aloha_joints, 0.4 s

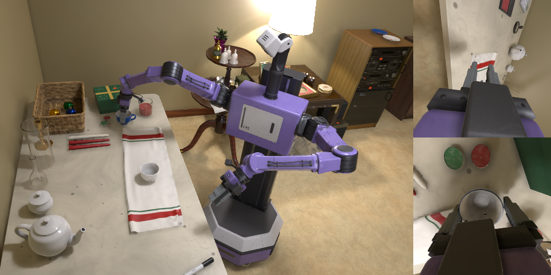R joints 130 31 -73 90 -140 61 117, 223 -734 49, 6 -11 -99, -87 -50 0, 94. L joints 107 35 73 105 53 48 -61, 599 5 152, 61 -44 -66, 44 -51 74, 24. Torso joints 603. Camera 1461 304 1119, -74 -31 -60, -46 88 10
[1.871, 0.607, 1.270, 1.831, 0.927, 0.842, -1.067, 0.26, 2.262, 0.543, -1.275, 1.571, -2.448, 1.060, 2.034, 1.00, 0.603]

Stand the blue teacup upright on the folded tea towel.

[1.871, 0.607, 1.270, 1.831, 0.926, 0.842, -1.066, 0.26, 2.270, 0.543, -1.275, 1.579, -2.435, 1.049, 2.026, 0.86, 0.603]
